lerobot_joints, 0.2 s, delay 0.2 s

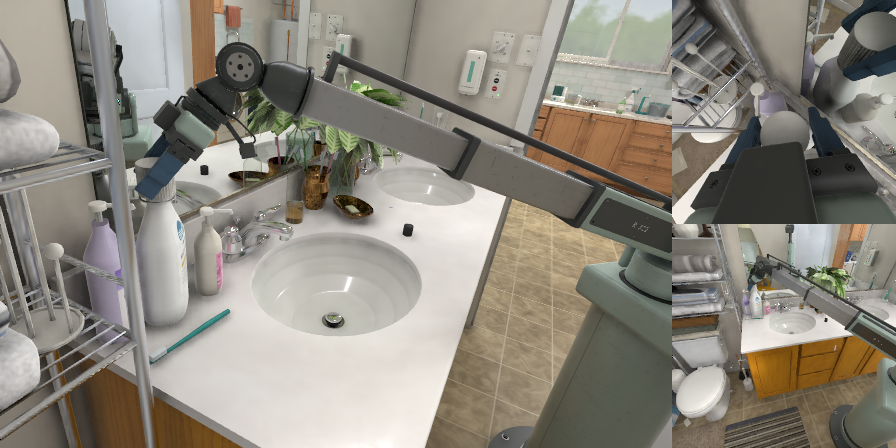R joints 8 106 272 272 9 -67 -14, 1183 -120 246, 64 7 -77, 11 -99 0, 67. Camera 1122 523 480, -33 -84 -43, -94 32 11
{"j1.pos": 7.7, "j2.pos": 106.1, "j3.pos": 272.0, "j4.pos": 272.0, "j5.pos": 9.5, "j6.pos": -67.3, "j7.pos": -14.5, "grip.pos": 72}

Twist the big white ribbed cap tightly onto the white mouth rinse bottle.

{"j1.pos": 11.7, "j2.pos": 105.3, "j3.pos": 296.5, "j4.pos": 296.5, "j5.pos": 33.4, "j6.pos": -82.3, "j7.pos": -54.5, "grip.pos": 29}
